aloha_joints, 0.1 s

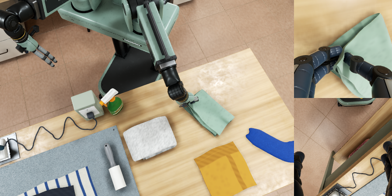R joints 0 113 3 0 -113 -90, 440 -170 1136, 0 0 -100, 0 100 0, 126, tips 0 -75 146, 12 74 147, -12 74 147. L joints 44 79 4 -24 -78 -99, 287 536 914, -25 31 -92, -46 79 39, 0, tips 0 7 143, 12 -9 145, -12 -9 144. Torso joints 707. Camera 700 507 2008, -30 -16 -94, -41 91 -2
[0.772, 1.385, 0.004, -0.417, -1.365, -1.721, 0.00, 0.000, 0.007, 0.143, 0.012, -0.009, 0.145, -0.012, -0.009, 0.144, 0.000, 1.968, 0.003, 0.000, -1.968, -1.571, 1.00, 0.000, -0.075, 0.146, 0.012, 0.074, 0.147, -0.012, 0.074, 0.147, 0.707]

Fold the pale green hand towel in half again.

[0.676, 1.340, 0.005, -0.583, -1.385, -1.575, 0.00, 0.000, -0.014, 0.130, 0.012, 0.008, 0.137, -0.012, 0.008, 0.137, 0.000, 1.968, 0.003, 0.000, -1.968, -1.571, 1.00, 0.000, -0.075, 0.146, 0.012, 0.074, 0.147, -0.012, 0.074, 0.147, 0.707]
